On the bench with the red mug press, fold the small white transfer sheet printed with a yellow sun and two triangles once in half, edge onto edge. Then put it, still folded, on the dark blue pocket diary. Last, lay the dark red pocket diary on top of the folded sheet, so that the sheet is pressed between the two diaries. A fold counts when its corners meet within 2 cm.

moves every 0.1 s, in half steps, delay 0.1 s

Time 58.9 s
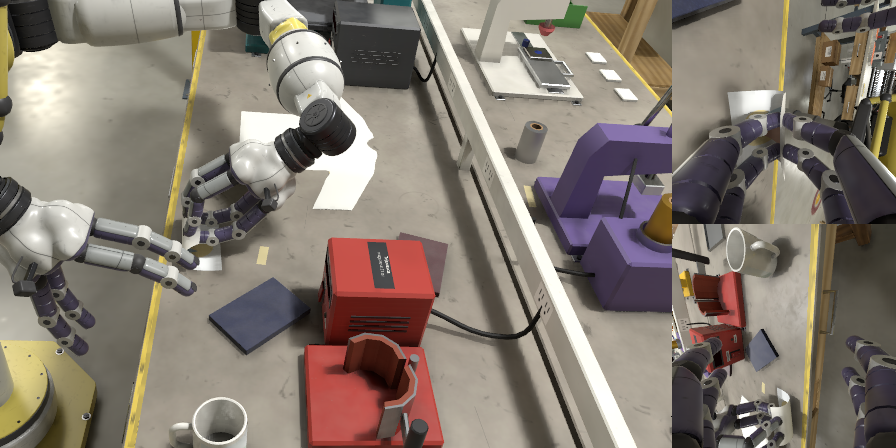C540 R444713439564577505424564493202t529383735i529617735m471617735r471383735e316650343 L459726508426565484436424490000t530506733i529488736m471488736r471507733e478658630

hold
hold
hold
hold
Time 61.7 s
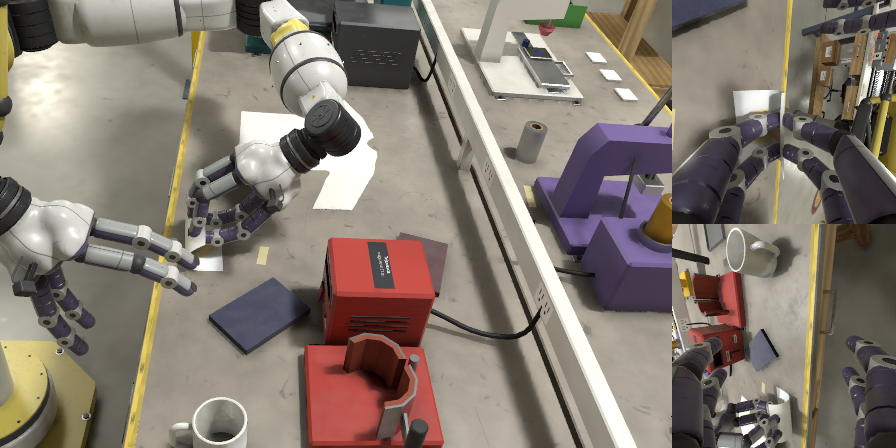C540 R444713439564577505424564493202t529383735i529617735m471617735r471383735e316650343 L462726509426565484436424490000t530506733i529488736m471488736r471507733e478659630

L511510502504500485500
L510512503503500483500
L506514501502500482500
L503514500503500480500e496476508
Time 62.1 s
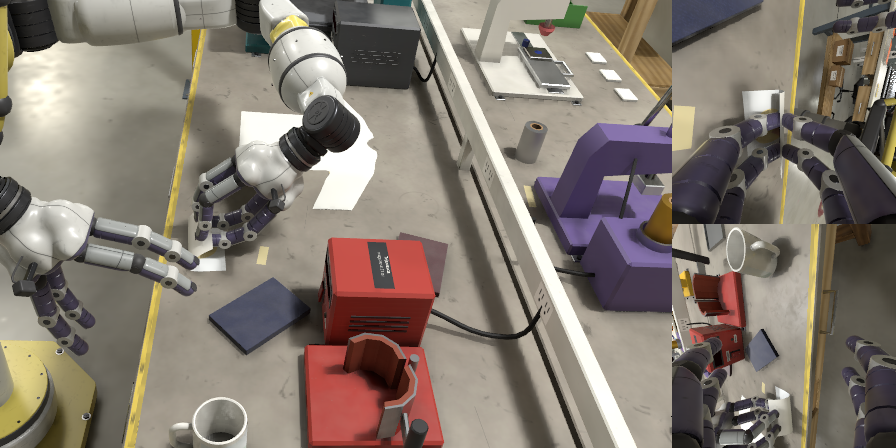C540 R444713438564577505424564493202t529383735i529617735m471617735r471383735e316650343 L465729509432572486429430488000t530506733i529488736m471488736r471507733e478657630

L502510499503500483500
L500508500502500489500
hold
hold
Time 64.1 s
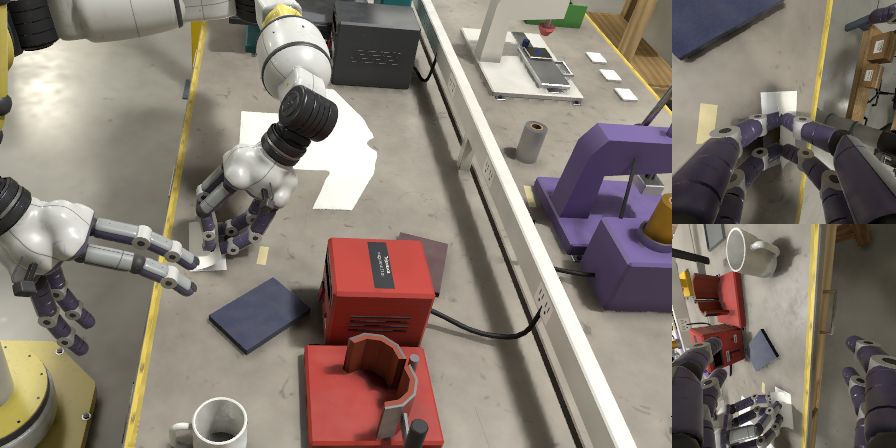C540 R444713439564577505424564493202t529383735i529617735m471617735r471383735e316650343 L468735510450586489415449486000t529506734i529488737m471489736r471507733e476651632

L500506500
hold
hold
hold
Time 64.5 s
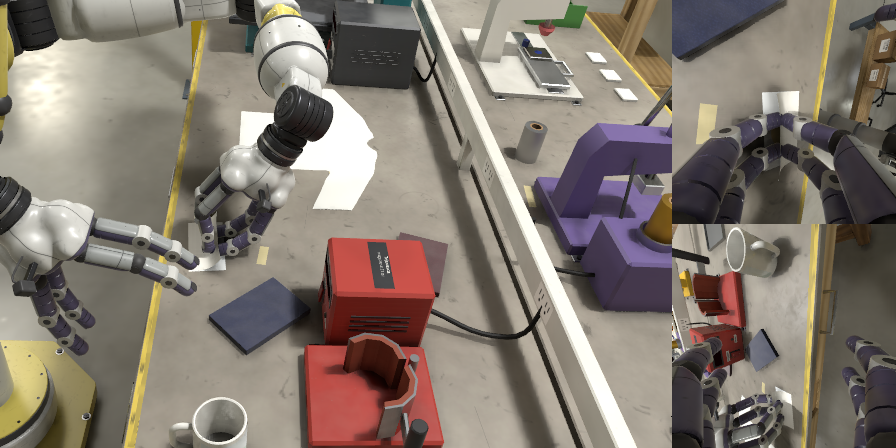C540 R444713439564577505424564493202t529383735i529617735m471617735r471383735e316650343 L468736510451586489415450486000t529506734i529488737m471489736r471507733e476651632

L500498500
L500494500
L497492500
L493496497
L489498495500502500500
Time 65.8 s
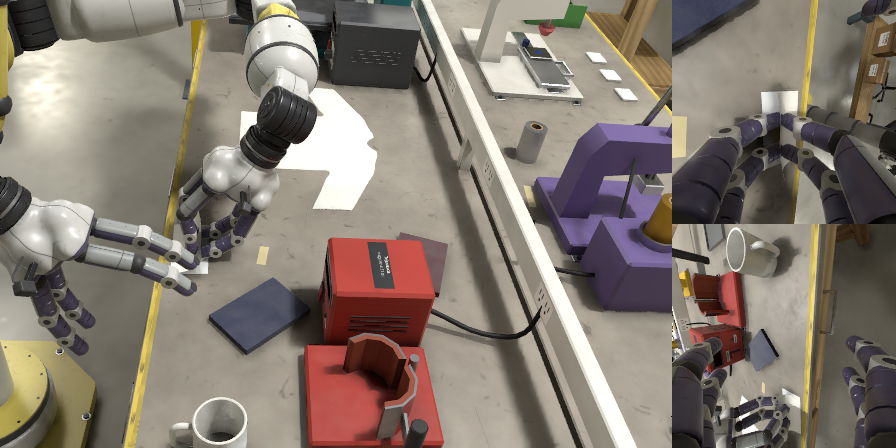C540 R444713439564577505424564493202t529383735i529617735m471617735r471383735e316650343 L459735506451586491414450489000t529506734i529488737m471489736r471507733e477649629

L475500488498504501500
L474500487498504501500
L473502490498504501500
L476500490500504500500
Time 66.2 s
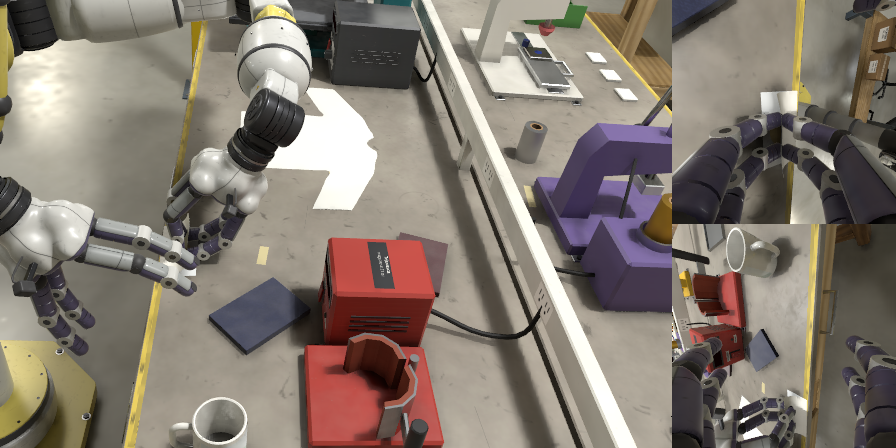C540 R444713439564577505424564493202t529383735i529617735m471617735r471383735e316650343 L453735504450586492414450492000t529506734i529488737m471489736r471507733e477649626

L480500492
L485498493
L489500495498502501500
L496504498e499496496
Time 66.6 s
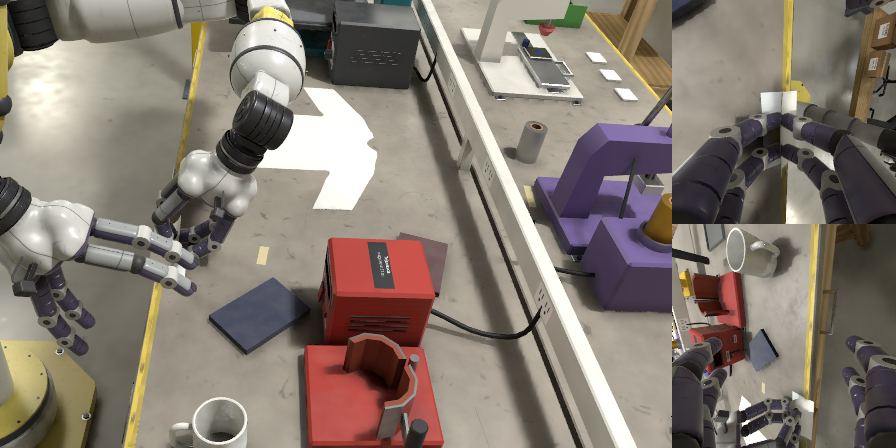C540 R444713439564577505424564493202t529383735i529617735m471617735r471383735e316650343 L449735502450587493414450493000t529506734i529488737m471489736r471507733e478649624

L497508500
hold
hold
hold
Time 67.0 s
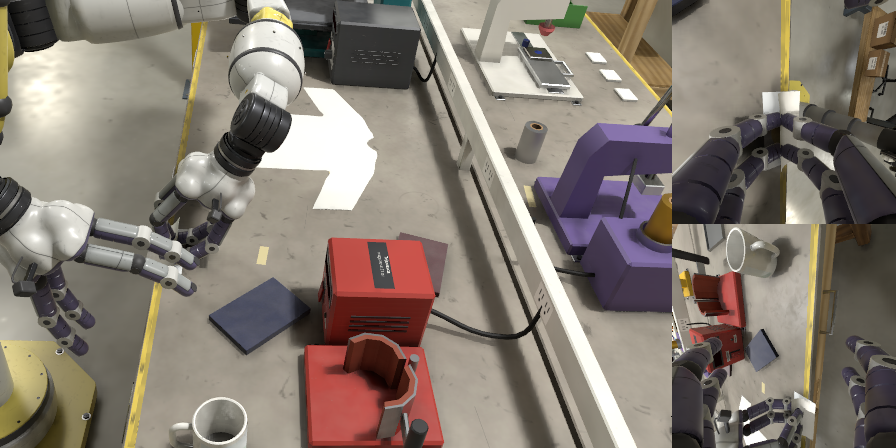C540 R444713438564577505424564493202t529383735i529617735m471617735r471383735e316650343 L448736502450586493414450494000t529506734i529488737m471489736r471507733e478649624

hold
hold
hold
hold
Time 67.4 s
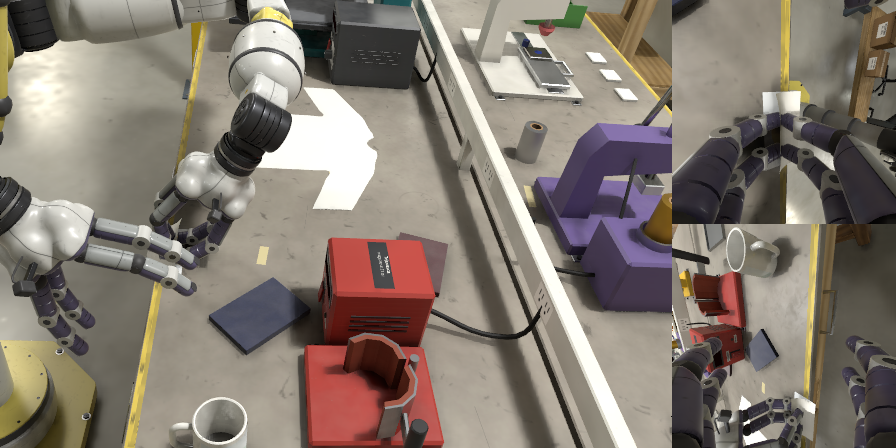C540 R444713439564577505424564493202t529383735i529617735m471617735r471383735e316650343 L448736502450586493414450494000t529506734i529488737m471489736r471507733e477649624

hold
hold
hold
hold
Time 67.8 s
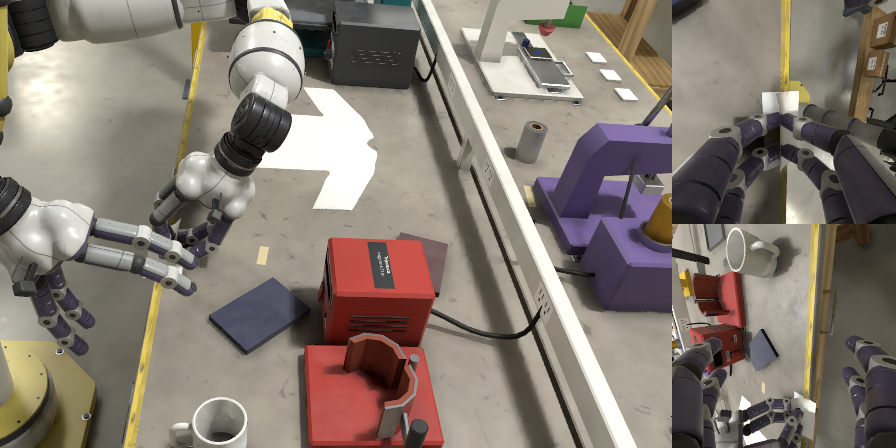C540 R444713439564577505424564493202t529383735i529617735m471617735r471383735e316650343 L448736502450586493414450494000t529506734i529488737m471489736r471507733e477649624

hold
hold
hold
hold
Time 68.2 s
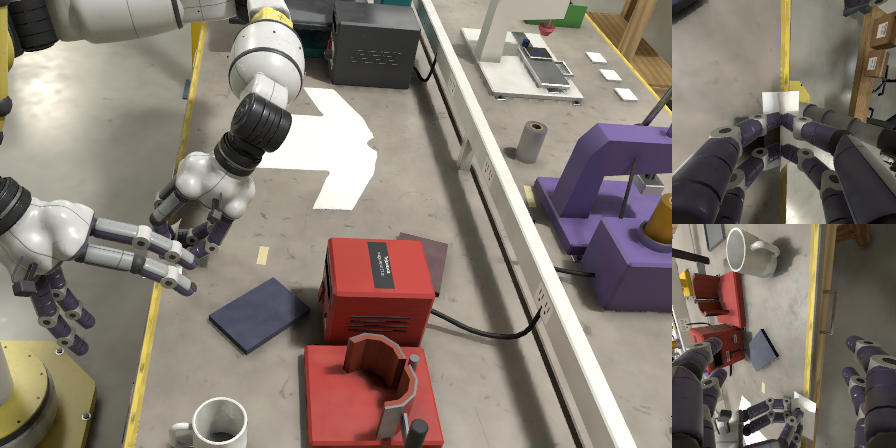C540 R444713439564577505424564493202t529383735i529617735m471617735r471383735e316650343 L448736502450586493414450494000t529506734i529488737m471489736r471507733e477649624

Lt500508498r500506500
hold
Lt500509499r500506500
Lt500513500r500506499
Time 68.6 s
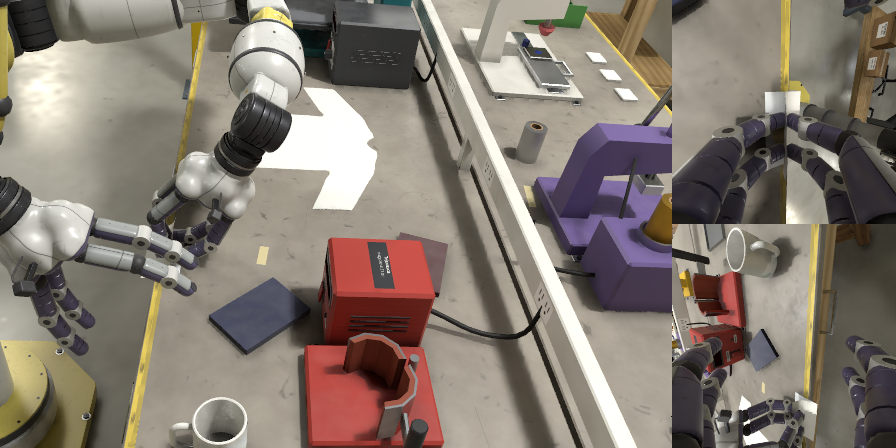C540 R444713439564577505424564493202t529383735i529617735m471617735r471383735e316650343 L448736502450586493414450494000t529518734i529497733m471499732r471519735e477649624

Lt500513500r500506499
Lr500506498
Lr500503498
hold
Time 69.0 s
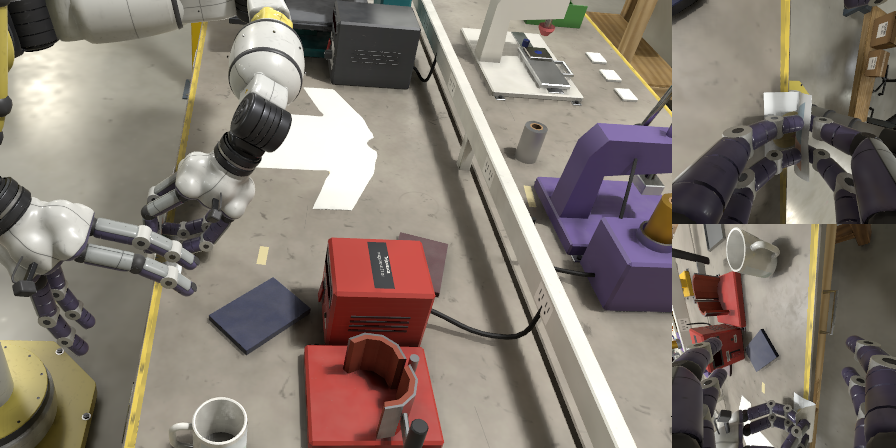C540 R444713439564577505424564493202t529383735i529617735m471617735r471383735e316650343 L448736502450586493414450494000t529540735i529519721m471519720r471537737e477649624

Lr500497498
hold
hold
hold
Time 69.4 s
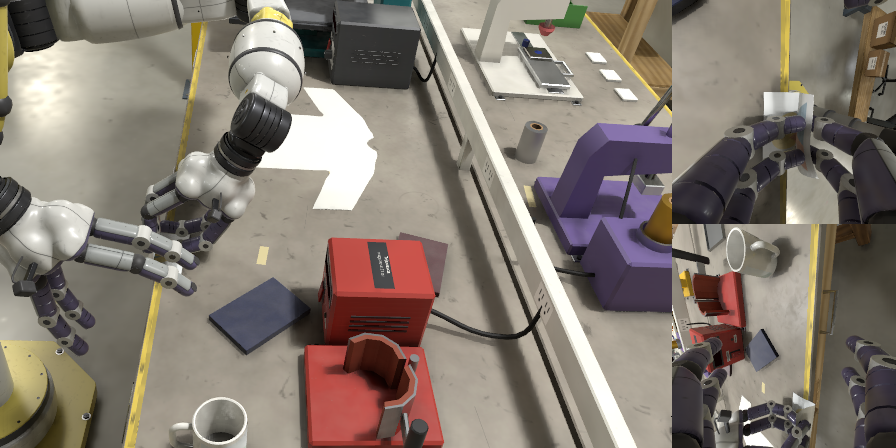C540 R444713439564577505424564493202t529383735i529617735m471617735r471383735e316650343 L448736502450586493414450494000t529541736i529521720m471523717r471541736e477649624

L504498499
L510496500
L516496501
L518498502
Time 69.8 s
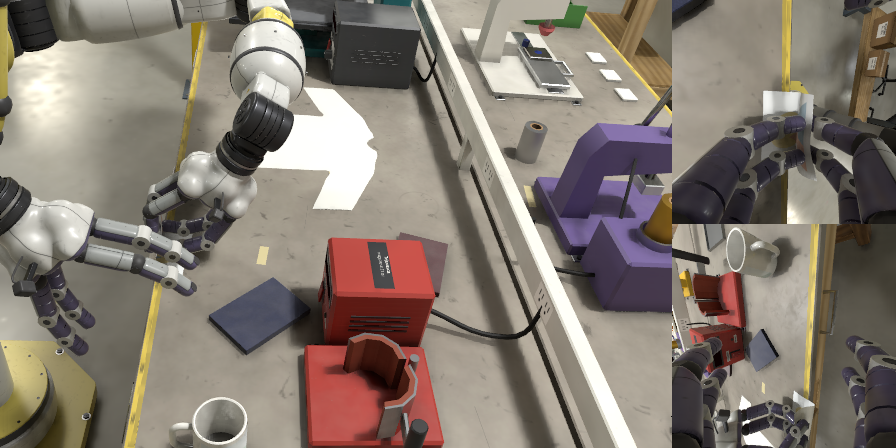C540 R444713438564577505424564493202t529383735i529617735m471617735r471383735e316650343 L450735502450586493414450494000t529541736i529521720m471523717r471541736e478649624

L518498502
L518498502
L514498500
L512498499
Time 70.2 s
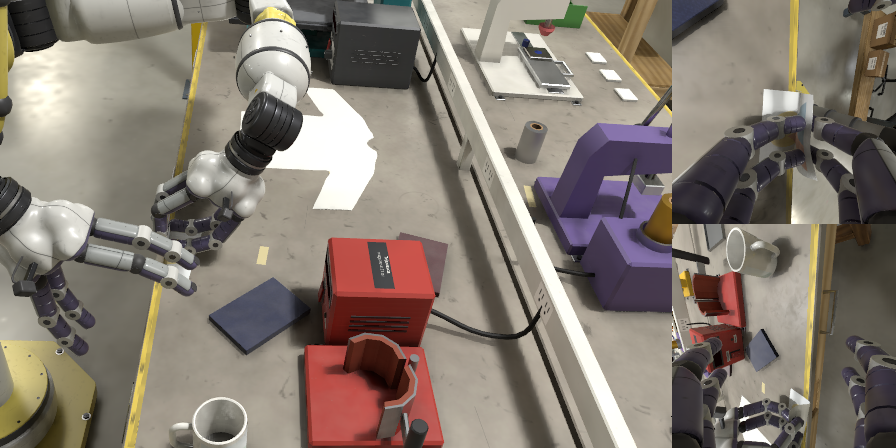C540 R444713439564577505424564493202t529383735i529617735m471617735r471383735e316650343 L454735502450586493414449494000t529541736i529521720m471523717r471541736e478649624

hold
hold
hold
Lt500489497i500485510m500482513r500485496
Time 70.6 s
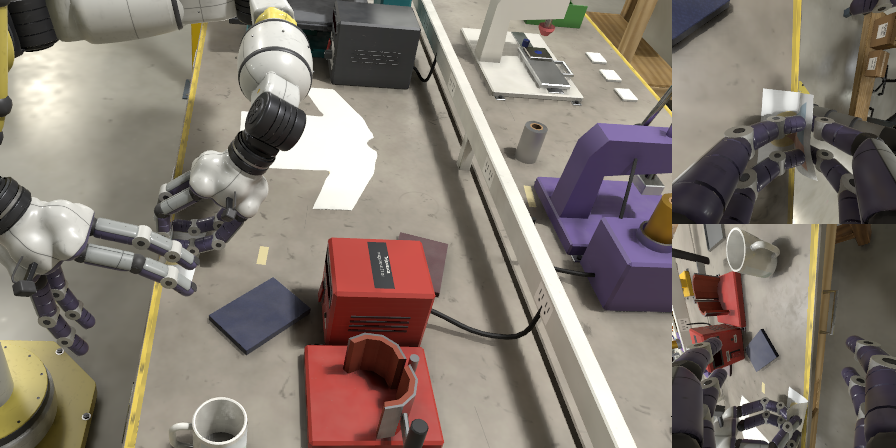C540 R444713439564577505424564493202t529383735i529617735m471617735r471383735e316650343 L455735502450586493414449494000t529541736i529521720m471523717r471541736e478649624

Lt500480494i500496505m500493508r500472491
Lt500472490i500506497m500504500r500462485
Lt500476491i500514492m500512493r500466486
hold
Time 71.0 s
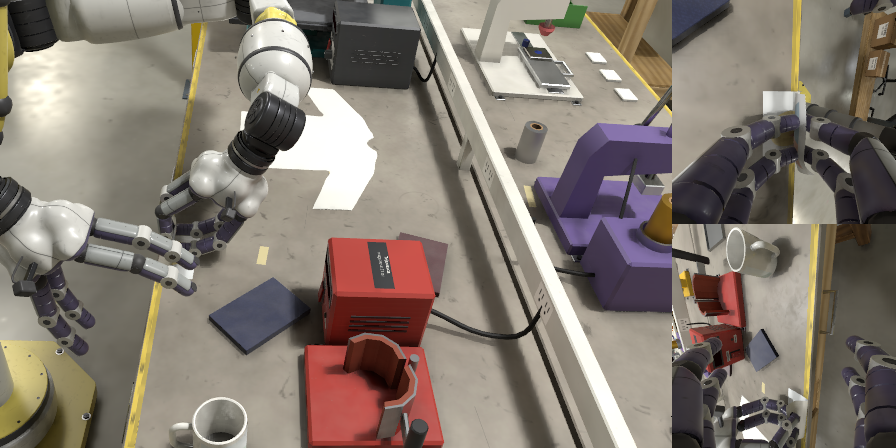C540 R444713439564577505424564493202t529383735i529617735m471617735r471383735e316650343 L455735502450586493414450494000t529533734i529513725m471514724r471531734e478649624

hold
Lt500477491
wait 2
Li500490505m500489506
hold
Li500489505m500489506r500470487
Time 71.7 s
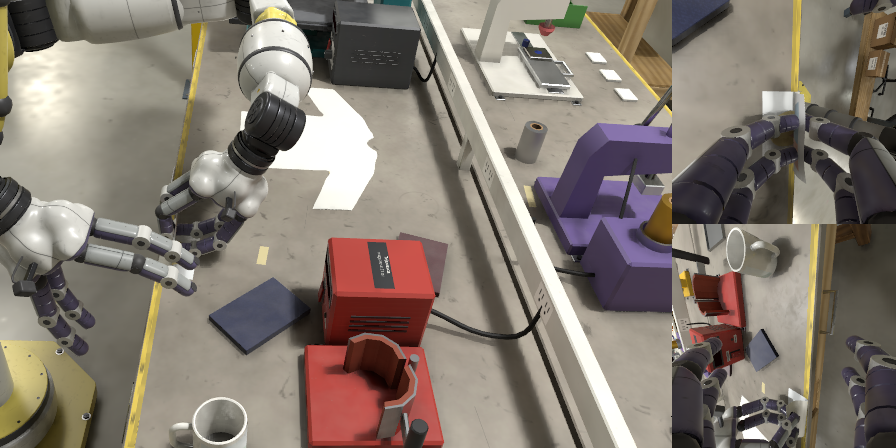C540 R444713439564577505424564493202t529383735i529617735m471617735r471383735e316650343 L455735502450586493414450494000t529531734i529511726m471512725r471529734e478649624

Li500490504m500489505
Li500491502m500491502
Li500494501m500495500
Li500497500m500499499
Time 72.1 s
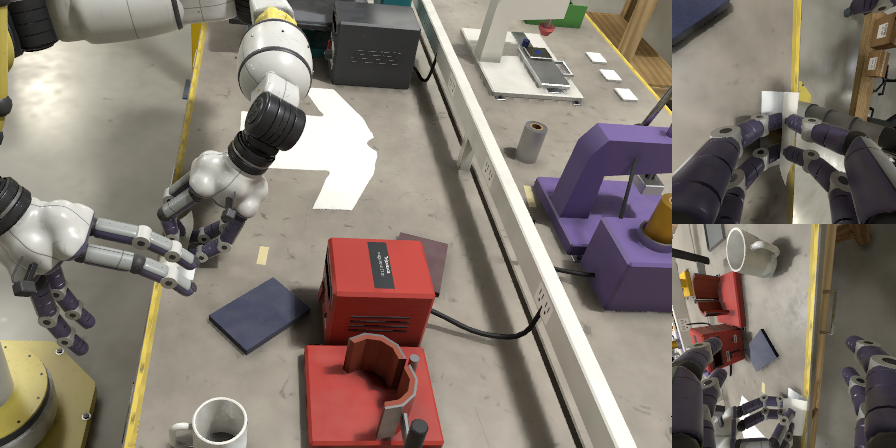C540 R444713439564577505424564493202t529383735i529617735m471617735r471383735e316650343 L455735502450586493414450494000t529514727i529490735m471488735r471510726e478649624

hold
hold
hold
L498500501
L496498501500498500500
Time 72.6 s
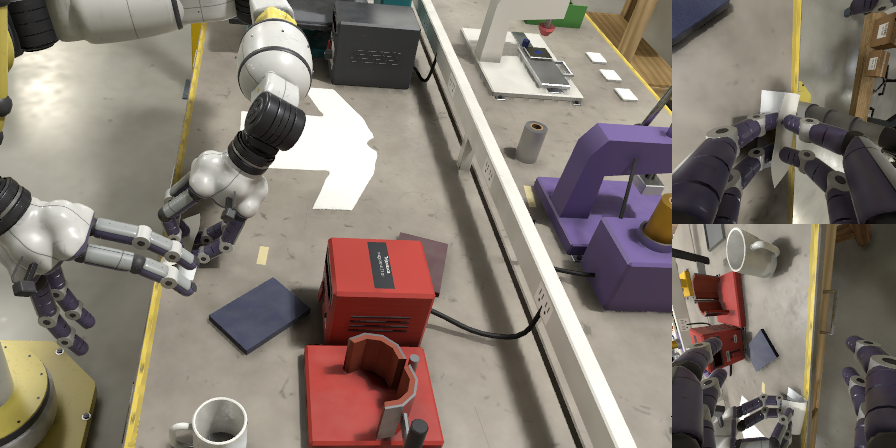C540 R444713439564577505424564493202t529383735i529617735m471617735r471383735e316650343 L454735502450586493414450494000t529510725i529486735m471483736r471504723e478649624

L490498500500496500500
L487498499500494500500
L487500499500494500500
L486500500500494500500
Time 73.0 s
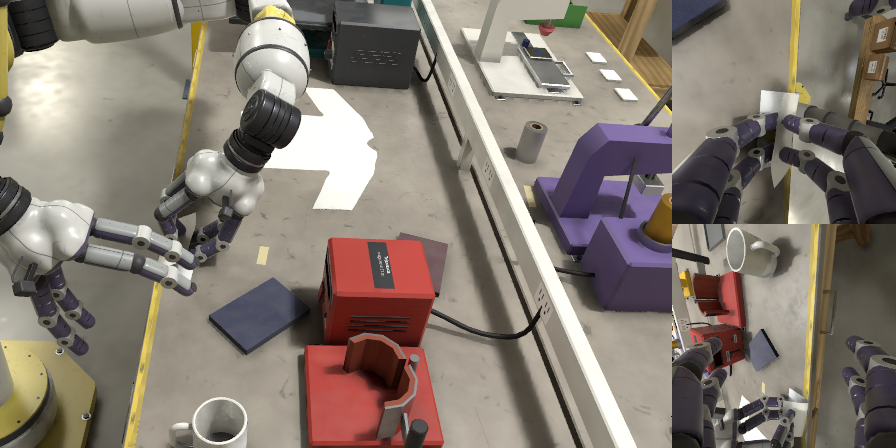C540 R444713438564577505424564493202t529383735i529617735m471617735r471383735e316650343 L452735502450586492414450491000t529510725i529486735m471483736r471504723e477649625

L484500501500494500500
L486500500500494500500
L486500500500494500500
L486500500498494501500
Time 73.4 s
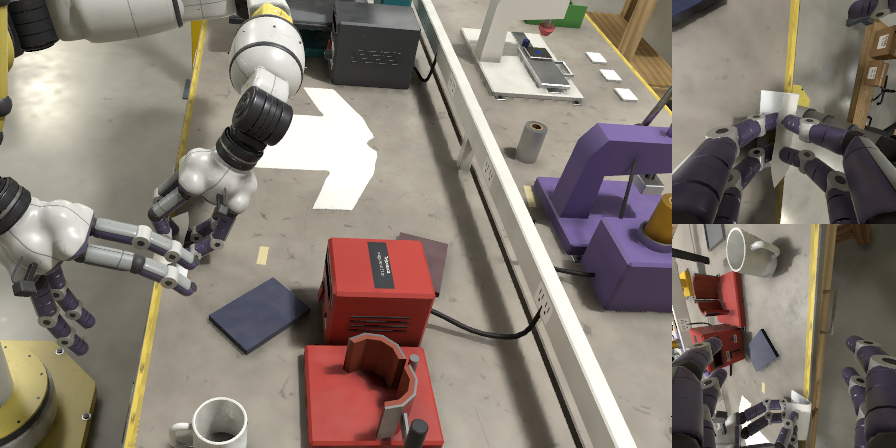C540 R444713439564577505424564493202t529383735i529617735m471617735r471383735e316650343 L449735502451587490414450487000t529510725i529486735m471483736r471504723e477649627

L487500499498496501500
L490500500501496502500
L493500497
L494500499500498500500e500494503
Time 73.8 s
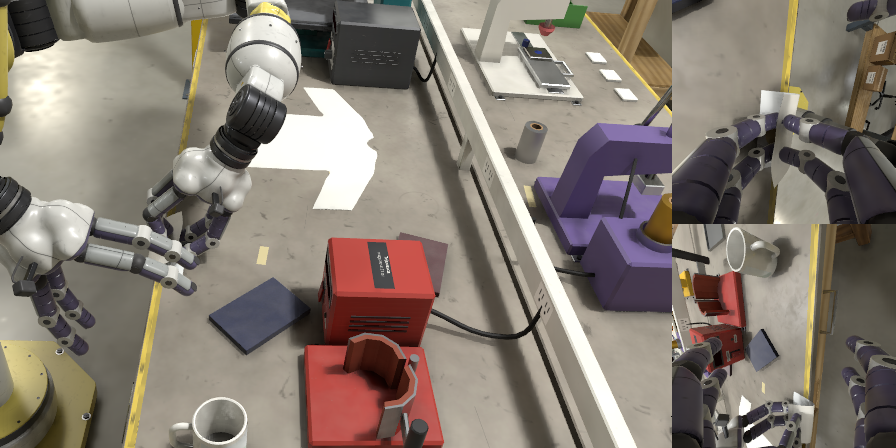C540 R444713439564577505424564493202t529383735i529617735m471617735r471383735e316650343 L447735502451587488415450484000t529510725i529486735m471483736r471504723e477649628

L497502500
L500504500
L501508502
L501506502
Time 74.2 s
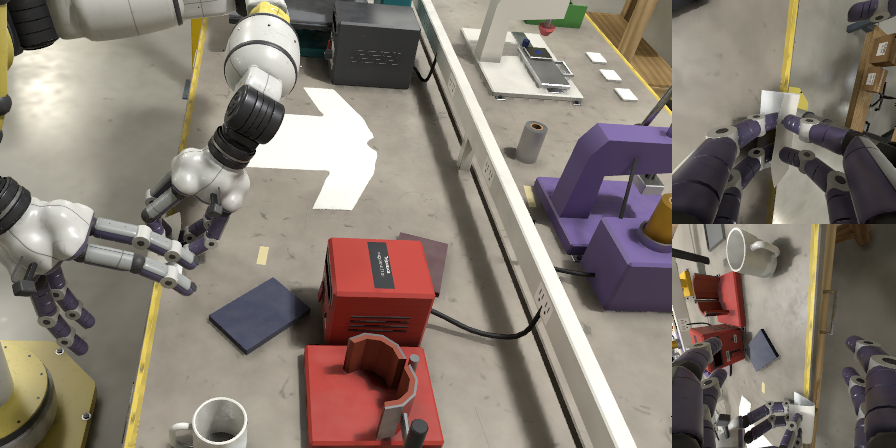C540 R444713438564577505424564493202t529383735i529617735m471617735r471383735e316650343 L446735502452587488415450484000t529510725i529486735m471483736r471504723e477648628

hold
hold
hold
Lt500523509r500508505
Lr500513506
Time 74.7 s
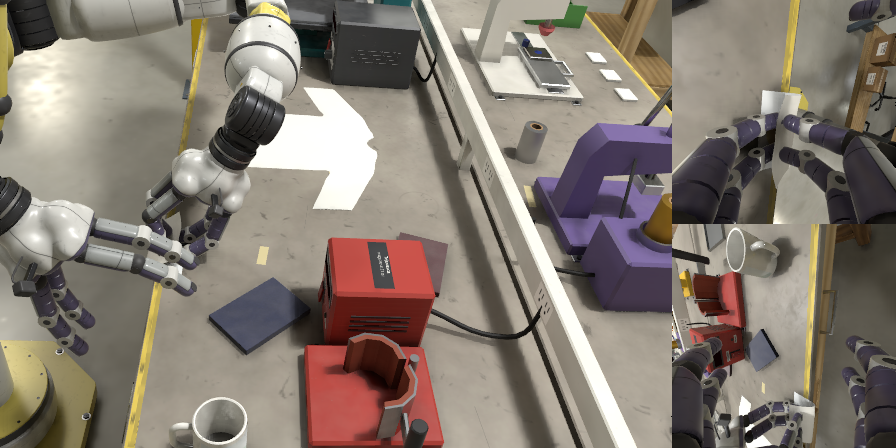C540 R444713438564577505424564493202t529383735i529617735m471617735r471383735e316650343 L446736502451587488415450484000t529510725i529486735m471483735r471504723e477648628

hold
Lr500513505
Lm500501500r500513505
Lr500513504
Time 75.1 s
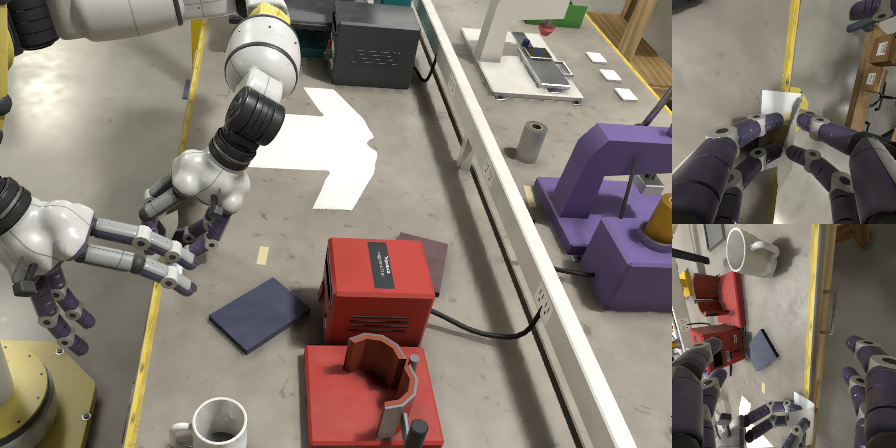C540 R444713439564577505424564493202t529383735i529617735m471617735r471383735e316650343 L446736502451587488415450484021t529533734i529487735m471486734r471518730e477648628

Lr500511503
hold
hold
hold
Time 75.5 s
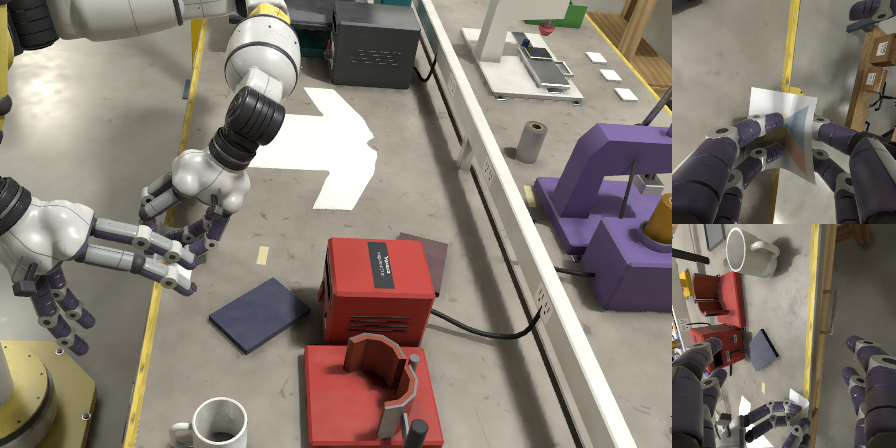C540 R444713439564577505424564493202t529383735i529617735m471617735r471383735e316650343 L446736502451587488415450484021t529533734i529487735m471487734r471532734e477648629

hold
hold
hold
hold
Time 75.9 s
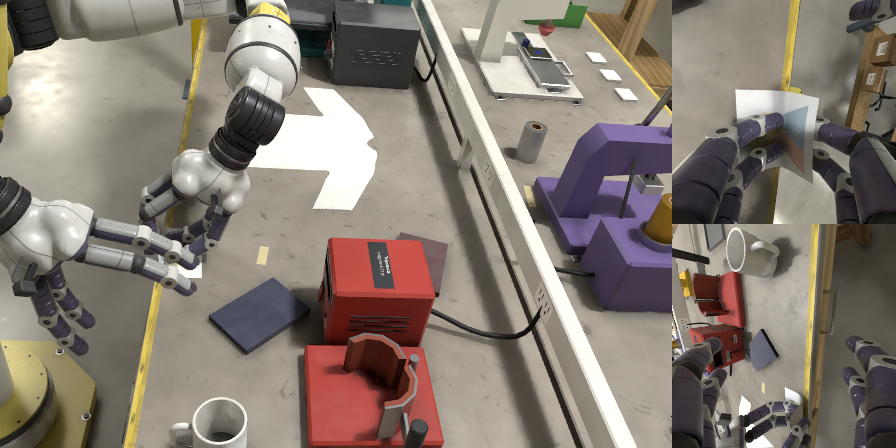C540 R444713439564577505424564493202t529383735i529617735m471617735r471383735e316650343 L446736502451587488415450484021t529533734i529487735m471487734r471533735e477648629

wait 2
L497500500501500494500
L496500498502502486500
L493498497506502477500
L492496499508502470500
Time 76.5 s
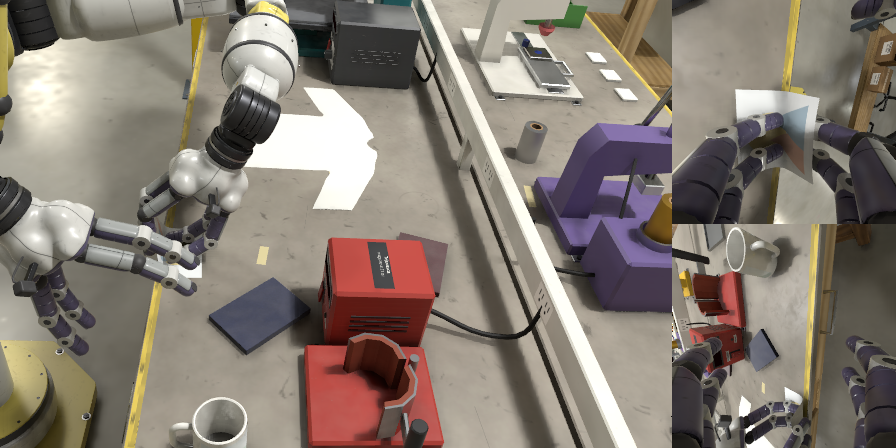C540 R444713439564577505424564493202t529383735i529617735m471617735r471383735e316650343 L446736502455589489413454484021t529533734i529487735m471487734r471533735e477647628

L490496500510504469500e491444470
L493494500507504468500
L492496499507504468500
L490496500506502467500
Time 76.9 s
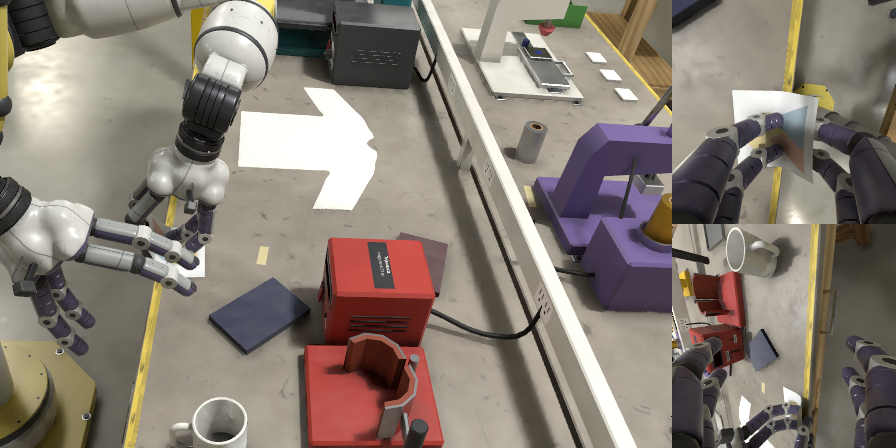C540 R444713438564577505424564493202t529383735i529617735m471617735r471383735e316650343 L446736502478597495404478483021t529533734i529487735m471487734r471533735e474634621

L487498499507502468500
L487496499505502469500
L487496499505504469500e484444450
L484496499505504469500
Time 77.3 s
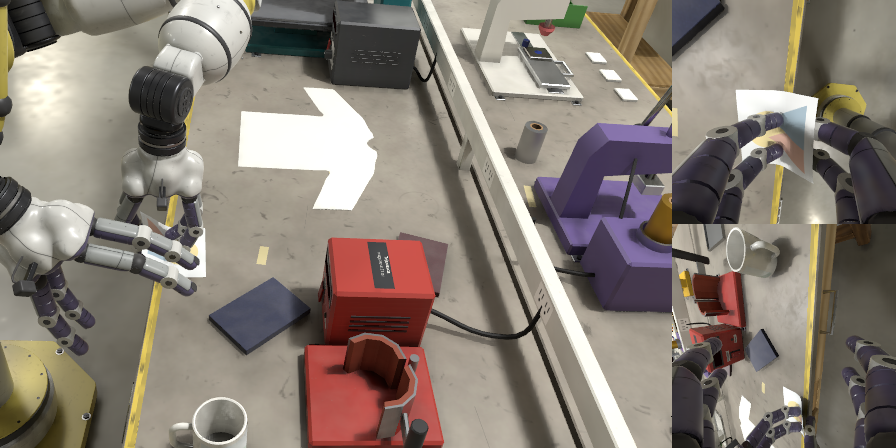C540 R444713438564577505423564493202t529383735i529617735m471617735r471383735e316650343 L444735502502600500401502484021t529533734i529487735m471487734r471533735e472623612

L483494497504502468500
L482494498504502468500
L482494498505502469500
L482494498505502469500
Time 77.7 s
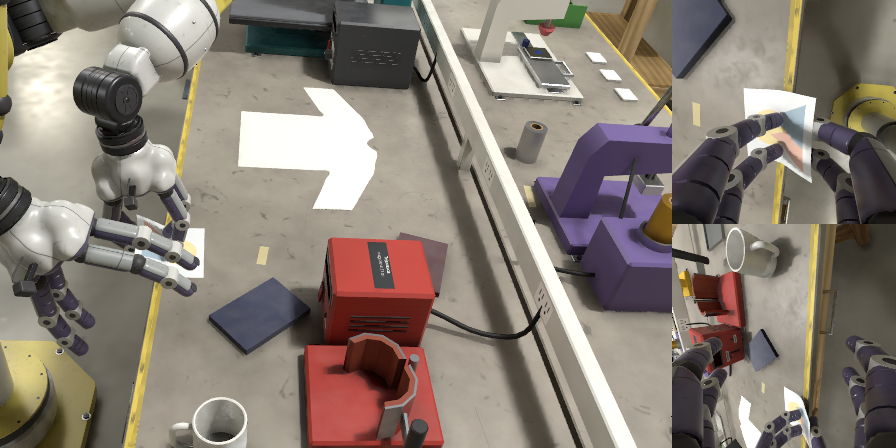C540 R444713438564577505423564493202t529383735i529617735m471617735r471383735e316650343 L442734502523597502404523486021t529533734i529487735m471487734r471533735e469615602

L483494497505500469500
L480496497507500468500
L480496497507500468500e454456396
L482496495505500469500
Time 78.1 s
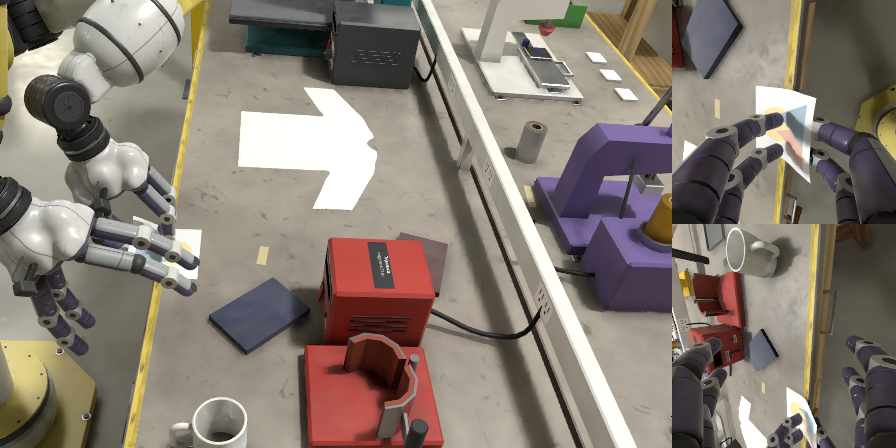C540 R444713439564577505423564493202t529383735i529617735m471617735r471383735e316650343 L440733502544590506411544487021t529533734i529487735m471487734r471533735e462606584

L484498499504500475500
L490500500503500483500
L497498500503502493500
L498498501
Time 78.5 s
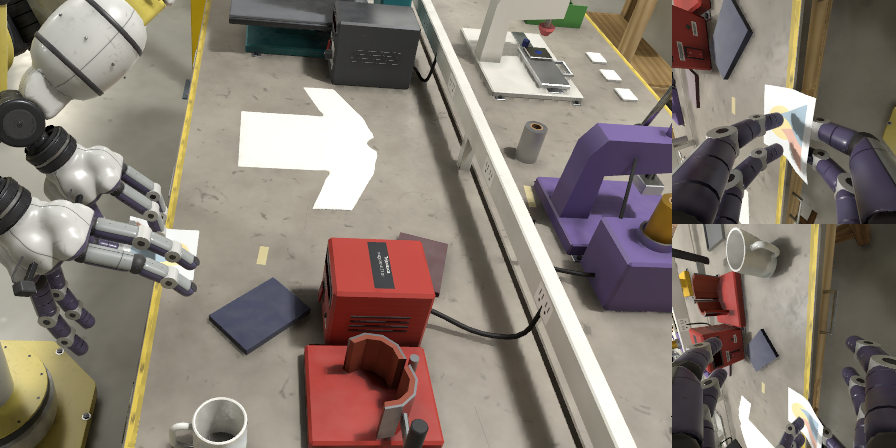C540 R444713438564577505423564493202t529383735i529617735m471617735r471383735e316650343 L437732501560579508421561488021t529533734i529487735m471487734r471533735e454600566

L498500501501500502500
hold
hold
hold
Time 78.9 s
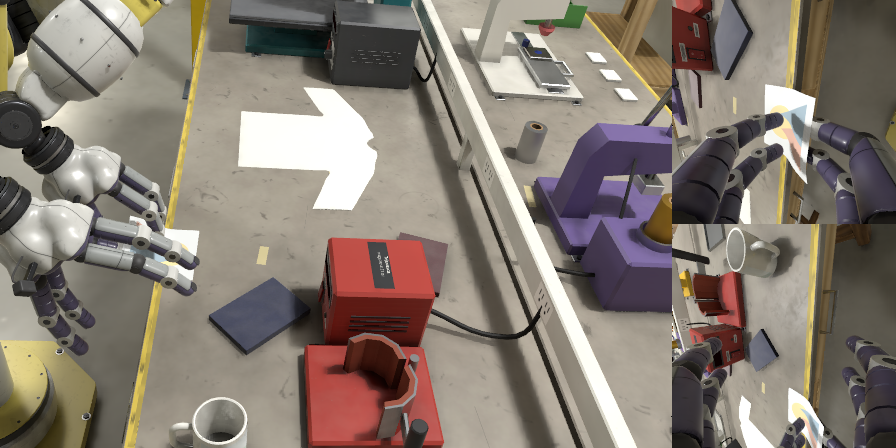C540 R444713438564577505424564493202t529383735i529617735m471617735r471383735e316650343 L437732501560579508421561489021t529533734i529487735m471487734r471533735e453600565

hold
L504498499
L508494501
L513490501500502503500
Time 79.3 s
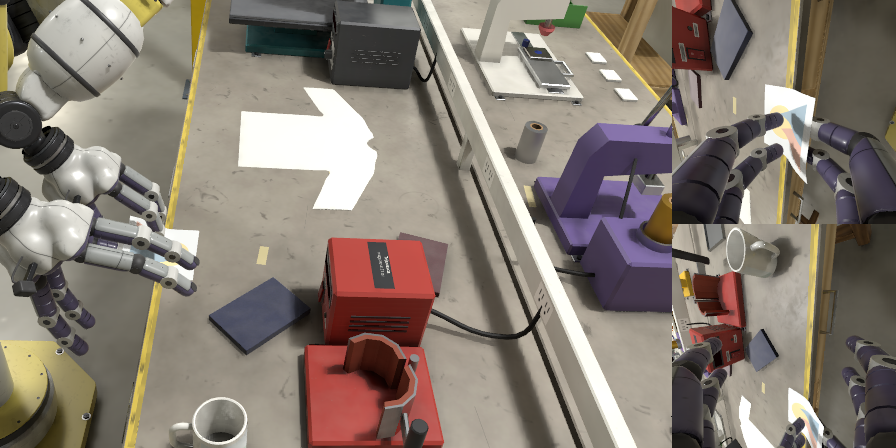C540 R444713438564577505424564493202t529383735i529617735m471617735r471383735e316650343 L438731501560579508421561489021t529533734i529487735m471487734r471533735e453600566

L514488500
L514488500500502503500
L514486500498502504500
L516486501499504506500
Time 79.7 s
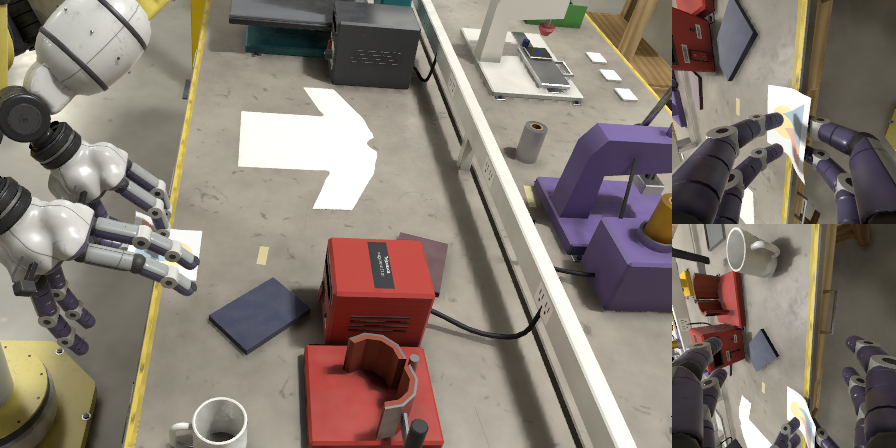C540 R444713438564577505424564493202t529383735i529617735m471617735r471383735e316650343 L440729501559581507420559490021t529533734i529487735m471487734r471533735e455599573

L517486503499502508500
L517486500499502508500
L517486500499502508500
L516486501500502510500
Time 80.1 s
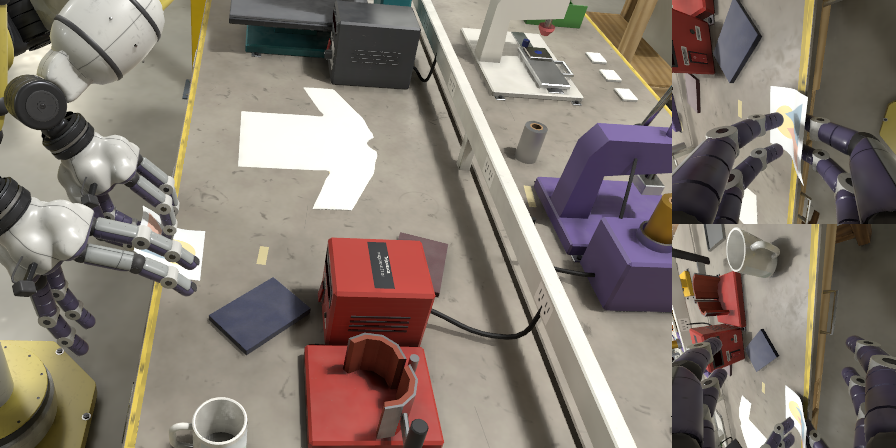C540 R444713439564577505424564493202t529383735i529617735m471617735r471383735e316650342 L443726501555584506417555491021t529533734i529487735m471487734r471533735e458600580

L516486501500502510500
L514486500499502508500
L513484501499502508500e504500537
L510488500500500507500
